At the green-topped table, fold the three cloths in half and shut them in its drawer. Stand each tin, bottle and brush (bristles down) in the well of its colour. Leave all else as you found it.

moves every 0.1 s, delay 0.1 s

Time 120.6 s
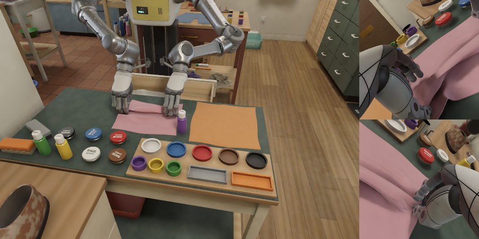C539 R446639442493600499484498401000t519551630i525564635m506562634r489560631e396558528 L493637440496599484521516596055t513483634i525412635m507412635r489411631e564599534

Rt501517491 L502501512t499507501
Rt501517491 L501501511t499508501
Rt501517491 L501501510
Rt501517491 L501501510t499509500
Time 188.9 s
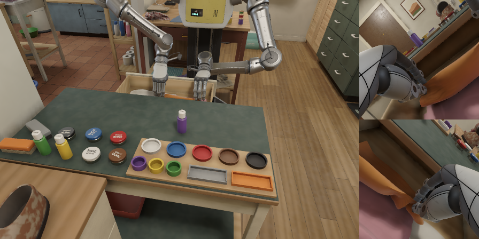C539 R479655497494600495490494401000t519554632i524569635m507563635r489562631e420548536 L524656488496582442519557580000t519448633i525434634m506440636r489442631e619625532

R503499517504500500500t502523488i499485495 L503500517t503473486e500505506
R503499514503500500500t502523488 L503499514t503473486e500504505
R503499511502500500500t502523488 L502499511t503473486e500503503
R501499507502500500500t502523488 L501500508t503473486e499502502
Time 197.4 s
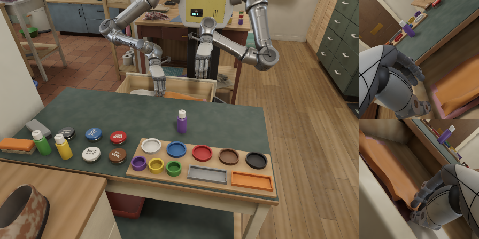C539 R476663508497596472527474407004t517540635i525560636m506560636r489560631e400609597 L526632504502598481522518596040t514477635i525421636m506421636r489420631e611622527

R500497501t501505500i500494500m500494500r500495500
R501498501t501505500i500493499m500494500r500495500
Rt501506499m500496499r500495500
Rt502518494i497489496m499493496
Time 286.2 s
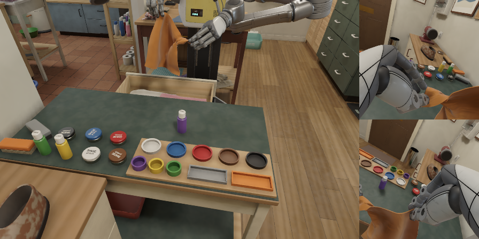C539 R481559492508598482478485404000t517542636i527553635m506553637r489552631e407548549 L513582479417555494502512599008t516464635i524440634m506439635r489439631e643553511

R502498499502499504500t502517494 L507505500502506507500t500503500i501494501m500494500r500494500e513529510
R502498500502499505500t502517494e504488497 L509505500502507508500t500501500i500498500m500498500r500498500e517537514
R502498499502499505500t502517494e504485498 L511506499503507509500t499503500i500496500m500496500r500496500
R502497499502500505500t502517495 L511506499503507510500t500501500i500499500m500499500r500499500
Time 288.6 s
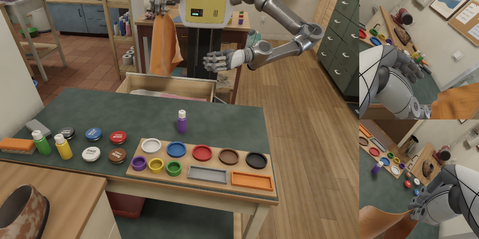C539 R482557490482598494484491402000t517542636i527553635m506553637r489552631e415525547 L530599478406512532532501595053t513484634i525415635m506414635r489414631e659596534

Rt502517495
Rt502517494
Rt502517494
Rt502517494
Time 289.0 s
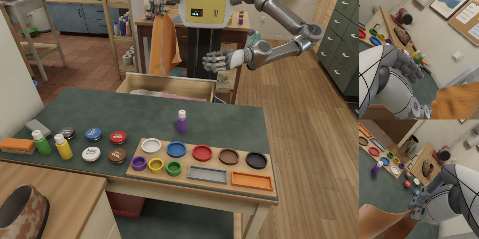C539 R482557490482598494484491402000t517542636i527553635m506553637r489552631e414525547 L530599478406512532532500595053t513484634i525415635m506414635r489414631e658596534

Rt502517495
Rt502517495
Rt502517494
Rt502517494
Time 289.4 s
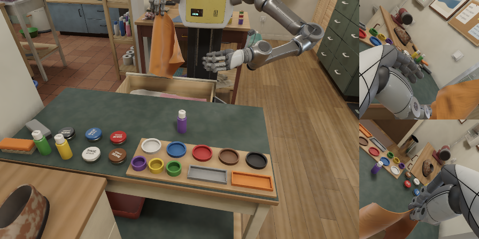C539 R482557490482598494484491402000t517542636i527553635m506553637r489552631e414525547 L530599478406512532532501595053t513484634i525415635m506414635r489414631e658596534

Rt502517494
Rt502517495
Rt502517495
Rt502517494
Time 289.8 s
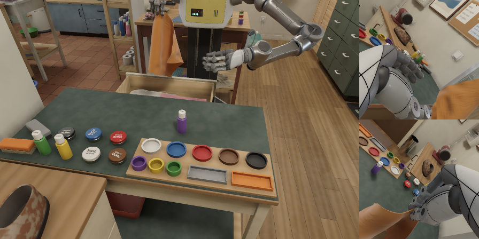C539 R482557490482598494484491402000t517542636i527553635m506553637r489552631e414525547 L530599478406512532532501595053t513484634i525415635m506414635r489414631e658596534

Rt502517494
Rt502517494
Rt502517495
Rt502517495
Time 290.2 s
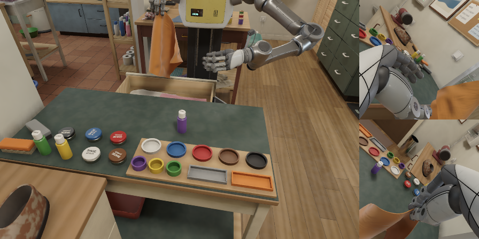C539 R482557490482598494484491402000t517542636i527553635m506553637r489552631e414525547 L530599478406512532532501595053t513484634i525415635m506414635r489414631e658596534

Rt502517494
Rt502517494
Rt502517494
Rt502517495
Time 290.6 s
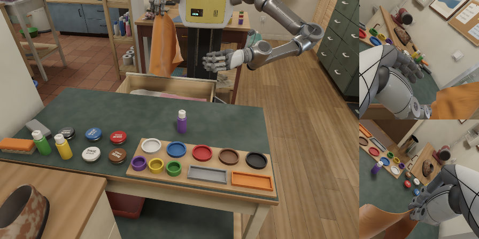C539 R482557490482598494484491402000t517542636i527553635m506553637r489552631e414525547 L530599478406512532532501595053t513484634i525415635m506414635r489414631e658596534

Rt502517495
Rt502517494
Rt502517494
Rt502517494
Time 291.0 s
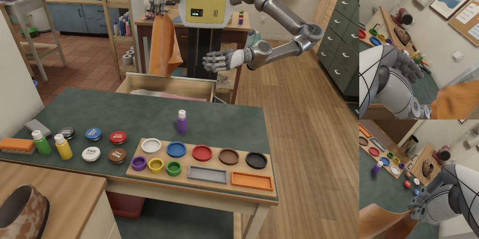C539 R482557490482598494484491402000t517542636i527553635m506553637r489552631e414525547 L530599478406512532532501595053t513484634i525415635m506414635r489414631e658596534

Rt502517495
Rt502517495
Rt502517494
Rt502517494
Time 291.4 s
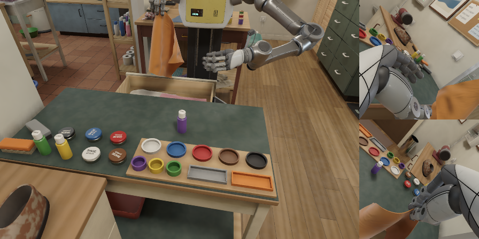C539 R482557490482598494484491402000t517542636i527553635m506553637r489552631e414525547 L530599478406512532532501595053t513484634i525415635m506414635r489414631e658596534

Rt502517494
Rt502517495
Rt502517495
Rt502517494
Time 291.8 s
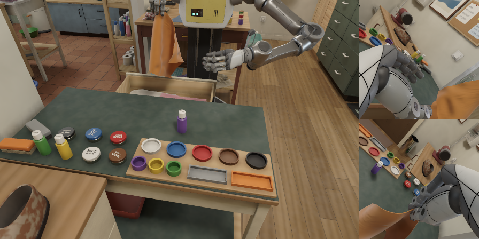C539 R482557490482598494484491402000t517542636i527553635m506553637r489552631e414525547 L530599478406512532532501595053t513484634i525415635m506414635r489414631e658596534

Rt502517494
Rt502517494
Rt502517495
Rt502517495
R500500502500499500500t502517494 L499499500500501500500
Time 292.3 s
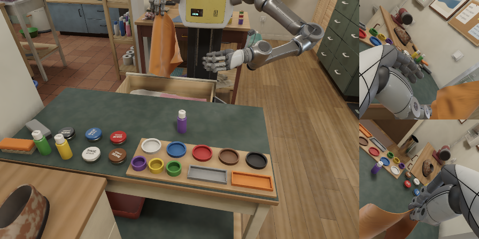C539 R482557490482598494484491402000t517542636i527553635m506553637r489552631e414525547 L530599478406512532532501595053t513484634i525415635m506414635r489414631e658596534

R500500502500498500500t502517494 L499500499500502501500
R499499502500496500500t502517494 L498500497501504501500
R499499501500494500500t502517495 L497501495501507501500
R500499501500492500500t502517495 L496501493500509502500
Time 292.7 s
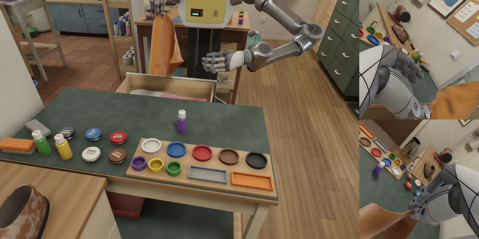C539 R482557490482598494489491401000t517542636i527553635m506553637r489552631e413525548 L529599477407511536536500593053t513484634i525415635m506414635r489414631e658595533

R500499502500491500500t502517494 L495502492501509502500
R500499502500491500500t502517494 L494501491501510502500
R499499502499491500500t502517494 L494500492501511501500
R499499502500490500500t502517495 L494501493501511501500t500499500i500501500m500501500
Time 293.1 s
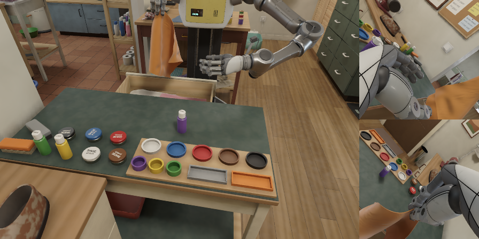C539 R482557490482598491501491400000t517542636i527553635m506553637r489552631e411527550 L527600474413507550550500587053t513484634i525415635m506414635r489414631e653591526

R499499502500490499500t502517495 L493501494501510502500
R500499501500491499500t502517494 L492501494501510502500r500501500
R500500501500491500500t502517494 L492501495501510501500
R500499501500490500500t502517494 L492501496501511501500m500501500
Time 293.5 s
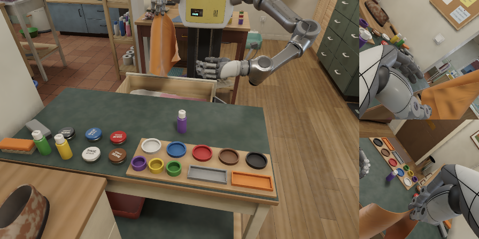C539 R482557490484598489515491402000t517542636i527553635m506553637r489552631e408529553 L525601472422504563563500578052t513483634i525415635m506415635r489415631e645588519

R500499502500490500500t502517495 L492501497501511501500
R499499502500491499500t502517495 L492501498501510501500t500499500i500501500
R500499502500491499500t502517494 L491501499501510501500
R500499501500491500500t502517494 L490501500501511502500t500498500r500501500
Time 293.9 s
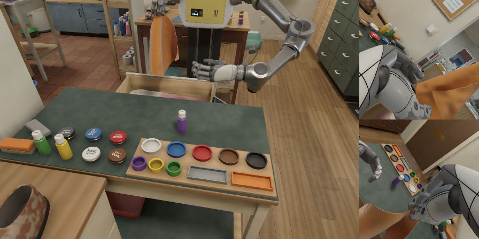C539 R481557490486598487529491405000t517542636i527553635m506553637r489552631e405531556 L522602471433501574574500567051t513483634i525416635m506416635r489415631e635586512

R500500501500490500500t502517494 L490501500502511501500t500499500m500501500
R500499501500490500500t502517495 L489500500502511501500
R500499502500491499500t502517495 L488501500501510501500i500501500r500501500
R500499502500491499500t502517494 L488501501501510501500t500499500i500500501
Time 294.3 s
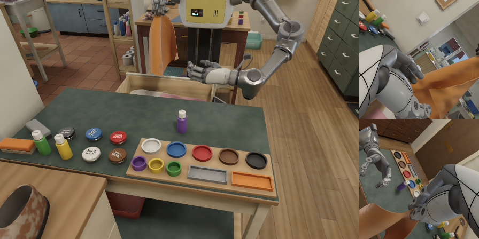C539 R481557490488598485542492410000t517542636i527553635m506553637r489552631e403533557 L518602470446498584584500555049t513482634i525416635m506417635r489416631e622585508

R500499501500490500500t502517494 L487501501502511501500i500501500
R501499501500490500500t502517494 L486500502502511501500r500501500
R500500501500491500500t502517495 L486500502502511501500i500502500m500501500
R500499502499492500500t502517495 L488500502502509501500i500501500
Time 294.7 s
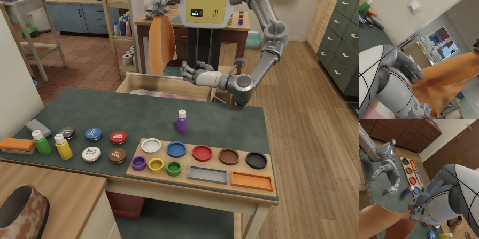C539 R481557490490598484555492417000t517542636i527553635m506553637r489552631e401536559 L513603470459495591591500541048t513481634i525418635m506417635r489417632e606586504

Rt502517494e498493506 L493499503
Rt502517494e499481509 L499499503500502500500
Rt502517494e500478509
Rt502517495e501480508 Lt500499500
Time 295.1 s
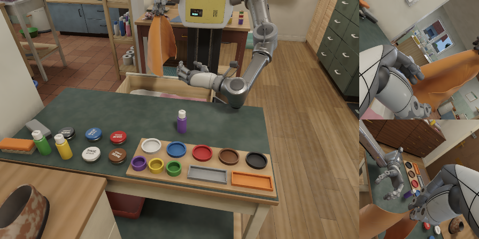C539 R481557490491598482559491420000t517542636i527553635m506553637r489552631e400533562 L510603471465493594594500535047t513481634i525418635m506418635r489417632e595587504

R501499501500497499500t502517495 L496501501501502500500
R501499501500494499500t502517494 L491501502501506501500
R502500501500494500500t502517494e501523488 L489502505502507501500e447507510
R502500502500497500500t502517494e503541478 L492500507502506500500e461500507
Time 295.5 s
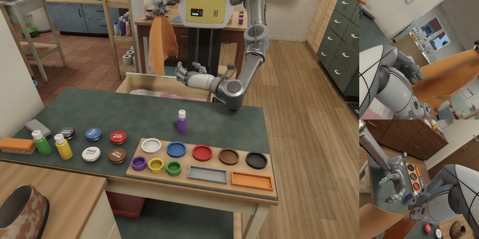C539 R481557490492598482563491423000t517542636i527553635m506553637r489552631e400528565 L508604470470492595595500530046t514480634i525418635m506418635r489417632e586589505

R500501502500500499500t502517495e504548478 L498496504500503500500e475497503
Rt502517495e504532486 L501494503e486499502
R500499502500501500500t502517494
Rt502517494
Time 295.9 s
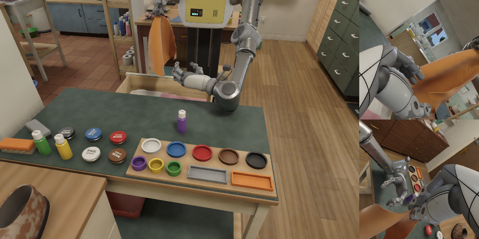C539 R481557490494598482564490424000t517542636i527553635m506553637r489552631e400543558 L506604470474491596596500527046t514480634i525418635m506418635r489417632e575588507

Rt502517494
Rt502517495
Rt502517495
Rt502517494
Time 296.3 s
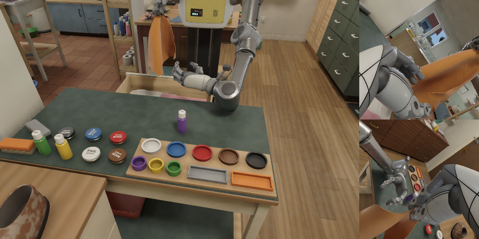C539 R481557491493598482563490423000t517542636i527553635m506553637r489552631e400544558 L506604470474491596596500526046t514480634i525418635m506418635r489417632e574588507

Rt502517494
Rt502517494
Rt502517495
Rt502517495
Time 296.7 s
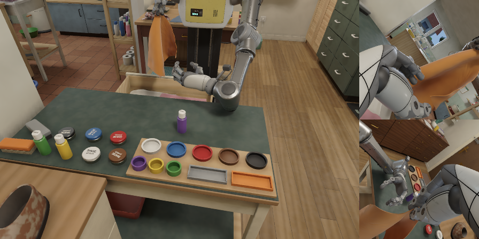C539 R481557491493598482563490423000t517542636i527553635m506553637r489552631e400544558 L506604470474491596596500526046t514480634i525418635m506418635r489417632e574588507

Rt502517494
Rt502517494
Rt502517494
Rt502517495
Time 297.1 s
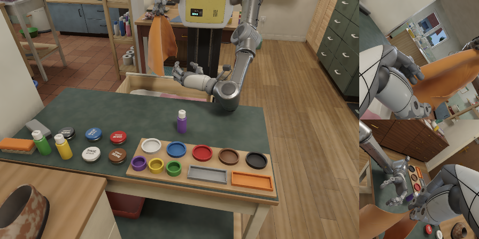C539 R481557491493598482563490423000t517542636i527553635m506553637r489552631e401544558 L506604470474491596596500526046t514480634i525418635m506418635r489417632e574588507

Rt502517495
Rt502517494
Rt502517494
Rt502517494
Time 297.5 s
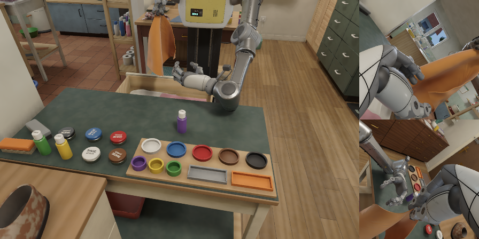C539 R481557491493598482563490423000t517542636i527553635m506553637r489552631e401544558 L506604470474491596596500526046t514480634i525418635m506418635r489417632e574588507

Rt502517495
Rt502517495
Rt502517494
Rt502517494
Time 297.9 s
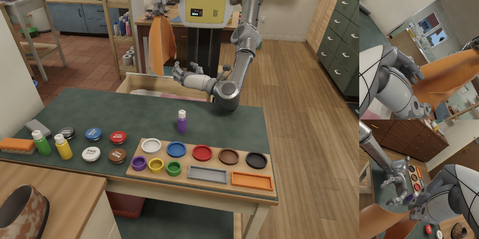C539 R481557491493598482563490423000t517542636i527553635m506553637r489552631e400544558 L506604470474491596596500526046t514480634i525418635m506418635r489417632e574588507

Rt502517494
Rt502517495
Rt502517495
Rt502517494
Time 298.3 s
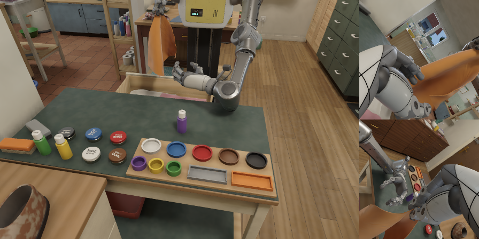C539 R481557491493598482563490423000t517542636i527553635m506553637r489552631e400544558 L506604470474491596596500526046t514480634i525418635m506418635r489417632e574588507

Rt502517494
Rt502517494
Rt502517495
Rt502517495
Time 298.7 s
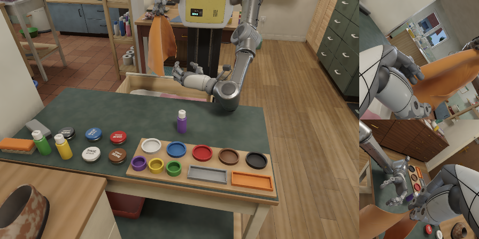C539 R481557491493598482563490423000t517542636i527553635m506553637r489552631e400544558 L506604470474491596596500526046t514480634i525418635m506418635r489417632e574588507

Rt502517494
Rt502517494
Rt502517494
Rt502517495
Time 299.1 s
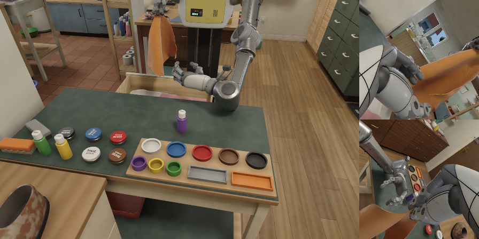C539 R481557491493598482563490423000t517542636i527553635m506553637r489552631e400544558 L506604470474491596596500526046t514480634i525418635m506418635r489417632e574588507

Rt502517495
Rt502517494
Rt502517494
Rt502517494
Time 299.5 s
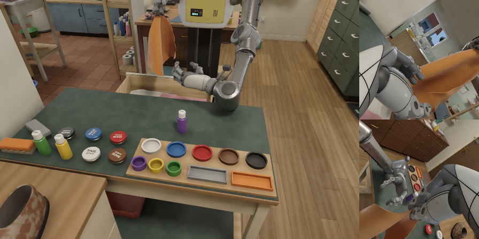C539 R481557491493598482563490423000t517542636i527553635m506553637r489552631e400544558 L506604470474491596596500526046t514480634i525418635m506418635r489417632e574588507

Rt502517494
Rt502517495
Rt502517495
Rt502517494
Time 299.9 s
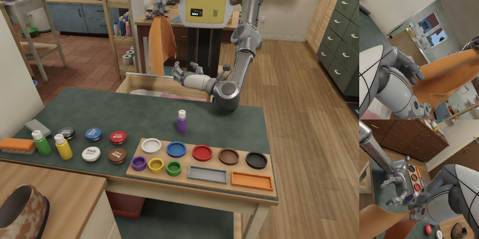C539 R481557491493598482563490423000t517542636i527553635m506553637r489552631e400544558 L506604470474491596596500526046t514480634i525418635m506418635r489417632e574588507

Rt502517494
Rt502517494
Rt502517495
Rt502517495
Rt502517494
